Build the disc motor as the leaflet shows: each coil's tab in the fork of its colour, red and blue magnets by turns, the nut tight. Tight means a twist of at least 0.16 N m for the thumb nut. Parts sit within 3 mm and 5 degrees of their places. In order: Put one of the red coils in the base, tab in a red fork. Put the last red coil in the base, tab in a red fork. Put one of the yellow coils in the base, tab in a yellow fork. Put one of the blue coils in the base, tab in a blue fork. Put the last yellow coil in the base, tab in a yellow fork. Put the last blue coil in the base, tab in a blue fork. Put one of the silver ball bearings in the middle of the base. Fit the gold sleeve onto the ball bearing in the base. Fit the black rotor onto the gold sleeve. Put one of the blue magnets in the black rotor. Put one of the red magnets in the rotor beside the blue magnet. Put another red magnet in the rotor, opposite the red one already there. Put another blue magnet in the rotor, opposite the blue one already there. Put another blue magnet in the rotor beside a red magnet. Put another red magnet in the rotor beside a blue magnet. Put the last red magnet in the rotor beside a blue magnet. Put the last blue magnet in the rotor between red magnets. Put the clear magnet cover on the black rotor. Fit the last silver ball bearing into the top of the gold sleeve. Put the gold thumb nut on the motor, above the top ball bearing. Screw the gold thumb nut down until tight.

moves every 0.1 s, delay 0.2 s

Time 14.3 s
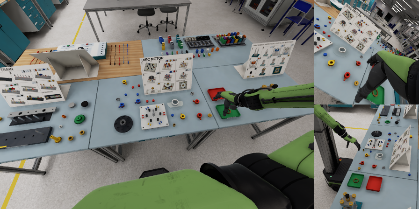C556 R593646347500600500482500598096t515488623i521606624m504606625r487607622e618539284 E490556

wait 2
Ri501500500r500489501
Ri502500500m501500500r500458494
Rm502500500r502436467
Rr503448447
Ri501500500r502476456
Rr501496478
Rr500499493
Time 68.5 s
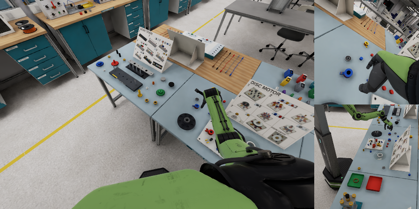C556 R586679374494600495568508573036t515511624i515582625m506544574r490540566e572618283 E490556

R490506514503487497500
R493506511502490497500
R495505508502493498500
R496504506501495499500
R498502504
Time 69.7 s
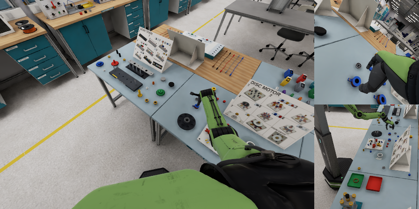C556 R581683382500600500549500587036t515511624i515582625m506544574r490540566e567617288 E490556

hold
hold
R499502500
R499508500e500509499
R500516500e501518499
R500523499e500522499
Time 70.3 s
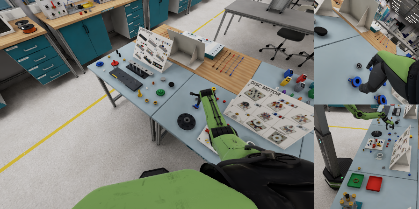C556 R581683382500600500548500588036t515511624i515582625m506544574r490540566e567618288 E490556

R500526500e499521501
R500526500e499521501
R500523500e500521500
R499517500e501521499
R499509500e502518498
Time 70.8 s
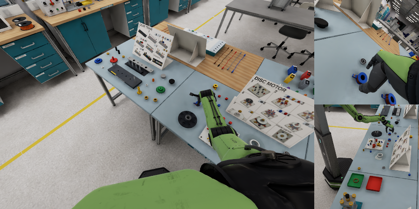C556 R581685382500600500548501588036t515511624i515582625m506544574r490540566e567618289 E490556

hold
hold
hold
hold
Rt500502500i500499500
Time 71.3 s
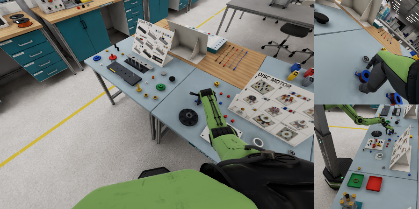C556 R581683382500600500548500588036t515511624i515582625m506544574r490540566e567617288 E490556

Rt500507500i500495500
Rt500506500
R500500500t500505500i500495500
Rt500504500i500495500
Ri500495500
Rt500503500i500495500
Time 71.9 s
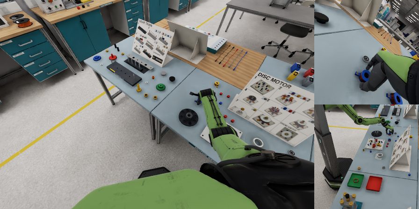C556 R581683382500600500548500588027t515518624i515576625m506544574r490540566e567617288 E490556

Rt500503500i500495500
Rt500504500i500496500
Ri500496500
Rt500504500i500495500
Rt500499500
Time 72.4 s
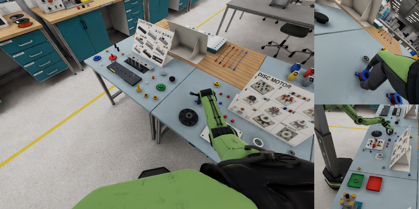C556 R581683382500600500548500588019t515522624i515570625m506544574r490540566e567617288 E490556

Rt501505499i501495499
Rt501513497i502488496m500500497r500501498
Rt502522494i503481494r500500497
Rt502522494m500500497
Rt502522494i502481494m500500497r500500497
Rm500500497r500500497
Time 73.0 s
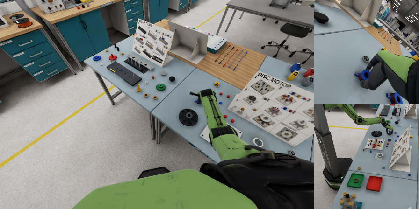C556 R581683382500600500548500588016t515524624i516566625m506544571r490540563e567617288 E490556

Rm500500497
Rm500500497r500500497
R500497500
R500492500500501500500m500500497r500501497
R500483500500503500500
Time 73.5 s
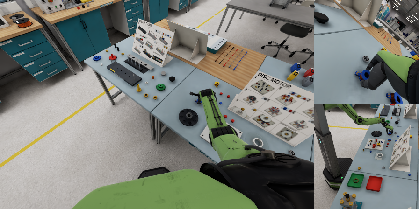C556 R581683382500600500548500588016t515524624i515567625m506544567r490540559e567617288 E490556

R500474500500504500500m500500497
R501468498499506501500m500501498r500501499
R503466494498509501500
R506473489498512502500
R509484484497515503500r500501499
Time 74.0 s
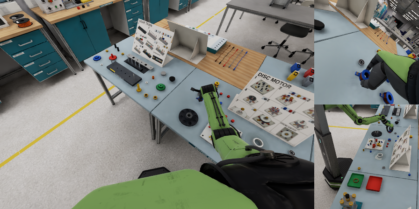C556 R581671381499600499555501584016t515524624i515567625m507544563r490542557e570617286 E490556

R510493481497516503500
R512497482497516503500
R511500481497517503500
R510501479497517502500
R510500478498516501500
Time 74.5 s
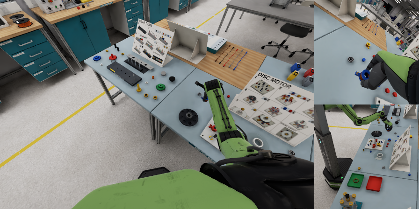C556 R586664373493600495576508564016t515525624i515567625m507545563r490543556e575617283 E490556

R510500478498516501500
R510500478498517501500
R511500478498517500500
R512500478498516499500
R512499478498516499500
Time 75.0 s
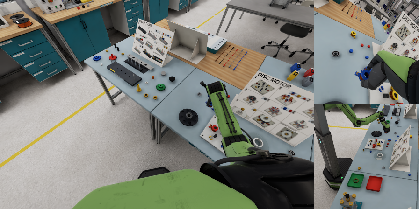C556 R592665361489599495592512537016t515525624i515567625m507545563r490543556e580617278 E490556

R512499477498517498500
R512500477499516498500
R511500476499516497500
R511501474500516496500
R512501474500516496500
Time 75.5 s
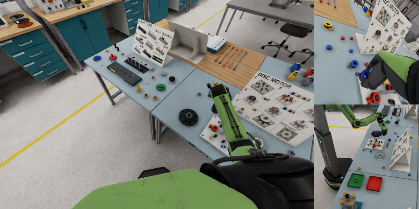C556 R598665349491600496599509507016t515525624i515567625m507545563r490543556e584617273 E490556

R512501476500515496500
R510501480500514496500
R507504483500512497500
R506506486501509497500
R505507488500507498500
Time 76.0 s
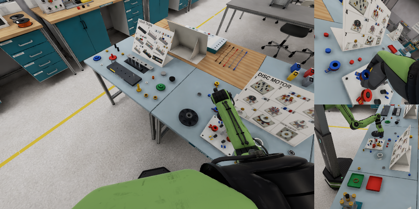C556 R605666336498600498598502479016t515525624i515567625m507545563r490543556e587617267 E490556

R504508492500506499500
R502508494500504499500
R502507496501503500500
R502506497501502500500
R501505498500502500500
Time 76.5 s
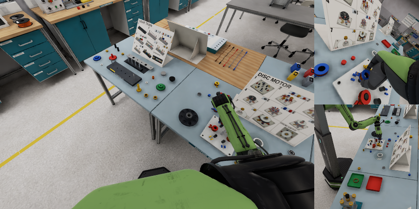C556 R607670331500600499595499468016t515525624i515567625m507545563r490543556e587617265 E490556

R500503498
R499502500
hold
hold
hold
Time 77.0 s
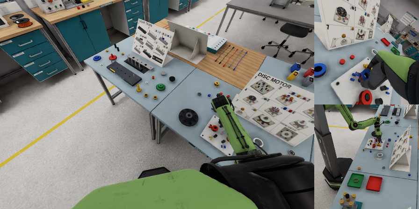C556 R607672331500600499594500466016t515525624i515567625m507545563r490543556e587617265 E490556

R500500499
R500501499
R499502499
hold
hold
hold
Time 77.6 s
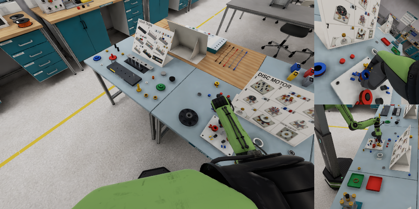C556 R607673330500600499594500466016t515525624i515567625m507545563r490543556e587618265 E490556

R500502500
R500508500e500508500
R499515500e500516500
R499517500500500500500e500518500
R500512500e500513500
R500505500
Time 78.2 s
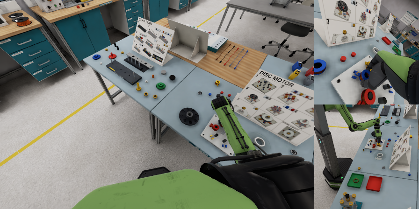C556 R607673330500600500594500466016t515524624i515567625m507545563r490543556e587617265 E490556

hold
Rt501521495
hold
hold
Rt501514497i502487497
Rt500503499i500497499
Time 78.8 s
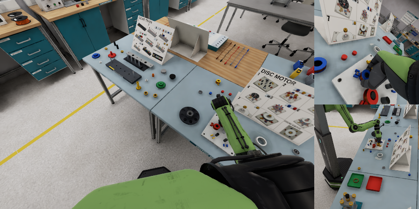C556 R607673331500600500594500466017t514524624i515568625m507545563r490543556e587618265 E490556

Rt500499500i500501500
Rt500497500i500502500
Rt500496500i500503500
Ri500503500
Rm500500501r500500501
Ri500502500m500499503r500499502
Ri500503500
hold
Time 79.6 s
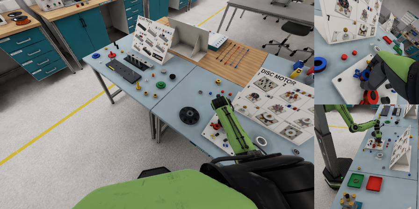C556 R607673330500600500594500466023t514520624i515571625m506544564r490543556e587618265 E490556

Rr500500501
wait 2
R499495500
R499489500500499499500
R500481501500499498500t501500500m500500502r500499502
R500474503499498498500m500500505r500499505
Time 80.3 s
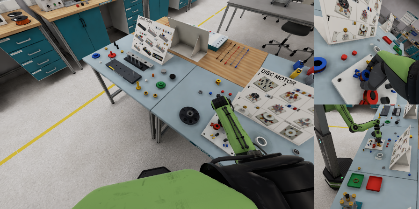C556 R607671330501600500594499466024t514520624i515573625m506544566r490542558e588617264 E490556

R501470514498495499500m500500506r500499505
R503472526498492501500m500500505r500499505
R504481535499488503500m500500504
R505491539500486505500t500495500i500505500r500500502
R505494540500485505500t500491500i500508500
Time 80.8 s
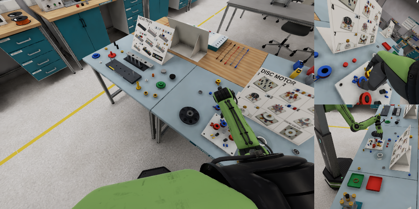C556 R608658338501600498597498475024t515520624i515574625m507544572r490540564e589614272 E490556

R504494539501484504500t500492500r500500501
R503494537501483503500
R503494535501483502500i500502500
R503496534502484502500
R503498533502484501500
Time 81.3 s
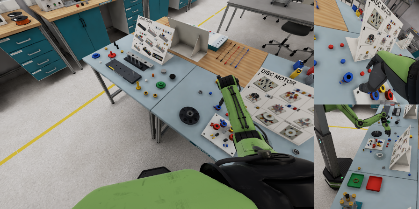C556 R610654359494600497600506505036t515512624i515581625m506544574r490540566e586609285 E490556

R504498532502483500500
R504497531502483499500
R503497530502484499500
R502498529502484499500
R502498528502484498500
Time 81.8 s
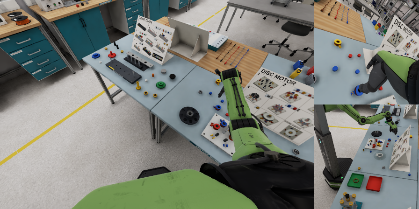C556 R612653376494600497593507535037t515511624i515582625m506544574r490540566e582604295 E490556

R501497526503484497500
R500497523503486497500
R500497519502488497500
R501498514501492498500
R501499509501495499500
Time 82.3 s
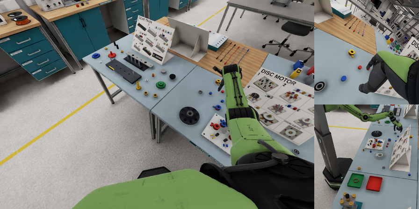C556 R613651390498600499580502560037t515511624i515582625m506544574r490540566e579598303 E490556

R501500505
hold
hold
hold
B504500498
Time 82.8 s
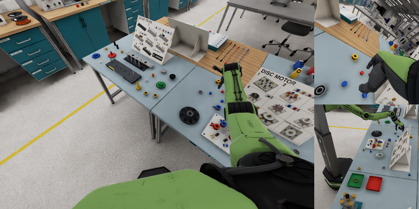C556 R613651394500600500576500566037t515511624i515582625m506544574r490540566e578596305 E490556

B514500495
B528500490
R499502503 B541499485
B551499481
B558499479
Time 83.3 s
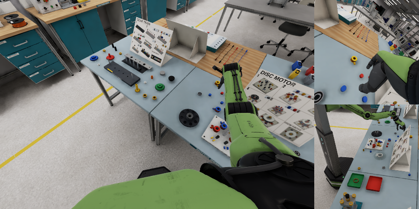C556 R613651394500600501576500565037t515511624i515582625m506544574r490540566e578597306 E490556

R501500500 B560499479
B556499479
B549499482
R499498499 B538499486
R499498498 B525500491
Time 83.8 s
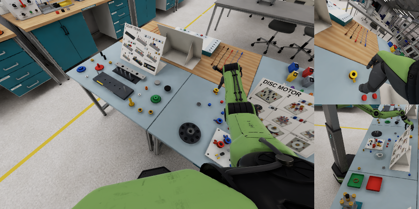C556 R613652393500600500576500565037t515511624i515582625m506544574r490540566e578596304 E490556

B511500497
hold
hold
hold
hold
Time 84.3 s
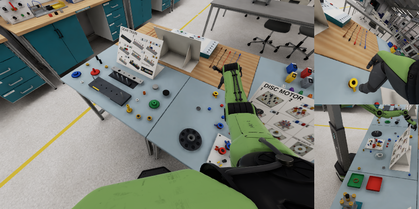C556 R613651394500600500576500565037t515511624i515582625m506544574r490540566e578597305 E490556

hold
hold
hold
hold
R499500501
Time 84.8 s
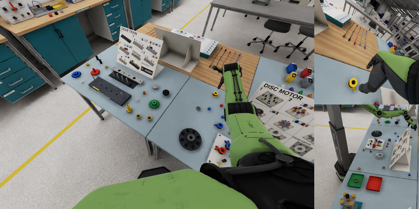C556 R613651394500600500576500565037t515511624i515582625m506544574r490540566e578597305 E490556

R498500502500499500500
hold
R499500501
R499501501
hold
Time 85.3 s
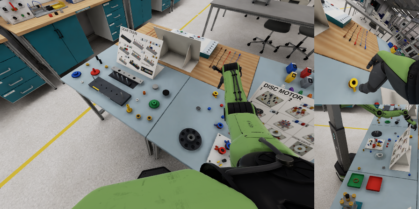C556 R613651394500600500575500566037t515511624i515582625m506544574r490540566e578597305 E490556

hold
hold
R500501500
R500507500e500508500
R499515500e500517500
R499522500e500522500
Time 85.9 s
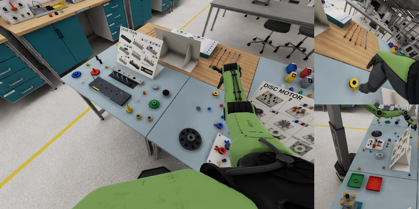C556 R612651395500600500575500566037t515511624i515582625m506544574r490540566e578596305 E490556

R500526501e499522501
R500529500e499522501
R500525500e499522500
R499522500e500522500
R500521500e500522500
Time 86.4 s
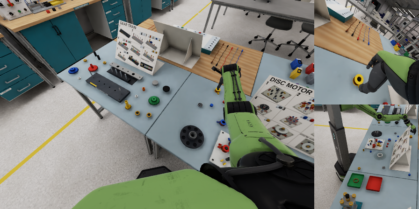C556 R612653395499600500575500566037t515511624i515582625m506544574r490540566e577596305 E490556

R500521500e500522500
R500517500e501522499
R499510500e501516499
hold
hold
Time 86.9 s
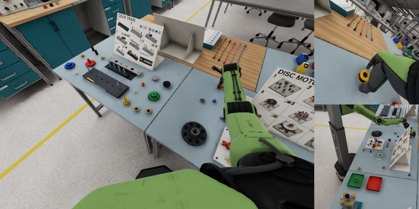C556 R612651395500600500575500566037t515511624i515582625m506544574r490540566e578596305 E490556

hold
hold
Rt500504500i500496500
Rt500506500i500495500
R500500500i500495500
Rt500504500i500495500
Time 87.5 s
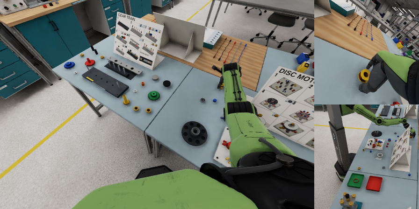C556 R612651395500600500575500566032t515514624i515579625m506544574r490540566e578596305 E490556

Rt500503500i500495500
Rt500503500i500495500
Rt500503500i500496500
Rt500504500i500496500
Rt500504500i500496500
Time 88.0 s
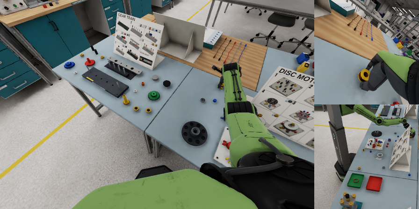C556 R612651395500600500575500566024t515519624i515572625m507544574r490540566e578596305 E490556

Rt500504500i500496500
Rt500504500i500496500
Rt500504500i500496500
Rt500505499i501494499
Rt501513497i502487496m500500497r500500497
Rt502521494i503479493
Ri503481494m500500497r500500497
Rt502521494i503480494m500500497r500500497
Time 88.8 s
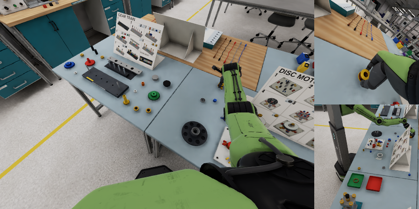C556 R612651395500600500575500566016t515524624i515567625m507544573r490540564e578596305 E490556

Rm500500497r500500497
Rm500500497
Rm500500497r500500497
R500497500e500497500
R500491500m500500497r500501497e500491500
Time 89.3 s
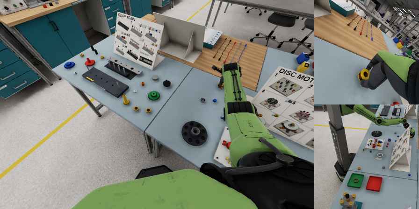C556 R612651395500600500575500566015t515525624i516567625m507544568r490540560e578596305 E490556

R500484500e500484500
R499478500m500500497e500480500
R499474500m500501498r500501499e501479500
R500475500e501479500
R500478499e500480500
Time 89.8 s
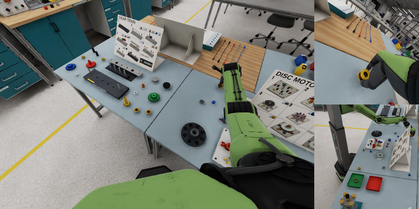C556 R612650395500600500575500566015t515525624i515567625m507544564r490541557e578595305 E490556

R500478499r500501499e500479500
R500478500e500478500
R500479500e500479501
R500479500e500480500
R499480500e500480500
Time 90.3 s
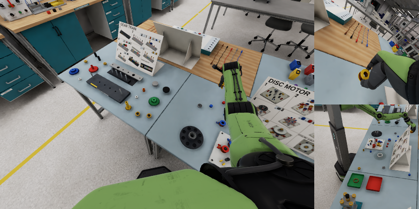C556 R612650395500600500575500566016t515525624i515567625m507545563r490543556e578595305 E490556

R500479500e500480500
R500480499e500480500
R500479500e500479500
R499479500e500479500
R499481500e499479500
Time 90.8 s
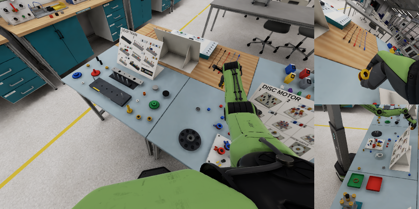C556 R612650395500600500575500566016t515525624i515567625m507545563r490543556e578595305 E490556

R500486500e499480500
R500493500e499488500
hold
hold
hold
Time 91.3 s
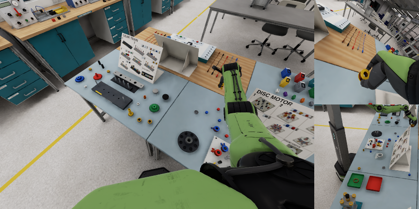C556 R613651395500600500575500566016t515525624i515567625m507545563r490543556e578596305 E490556

hold
R499498499
R498499497500501500500
R498500494500502500500
R496501488499505501500
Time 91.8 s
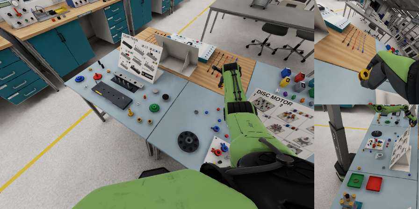C556 R612651394500600500575500566016t515525624i515567625m507545563r490543556e578597305 E490556

R495502482499507501500
R492503476499509501500
R489504470499511501500
R487506464499512502500
R485507461499513502500
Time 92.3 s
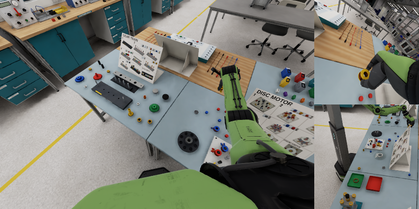C556 R609653385498600499583502556016t515525624i515567625m507545563r490543556e581605295 E490556

R484507460499513502500
R484506460499513501500
R485507460498512501500
R485508460498512501500
R485507460499511501500
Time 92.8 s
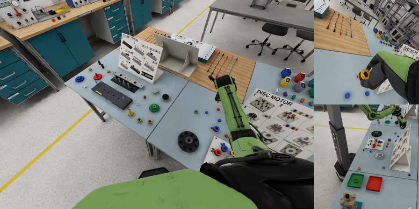C556 R601656364496600499593504535016t515525624i515567625m507545563r490543556e585614278 E490556

R484507460499510501500
R484507460499510501500
R484507460499509501500
R484506459499508501500
R484506458499508501500
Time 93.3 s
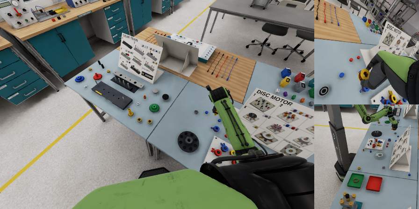C556 R594660342494600499599506516016t515525624i515567625m507545563r490543556e587618263 E490556

R485507458499508501500
R486508459499508502500
R484508460500506502500
R483508461500503503500
R485508460500503503500
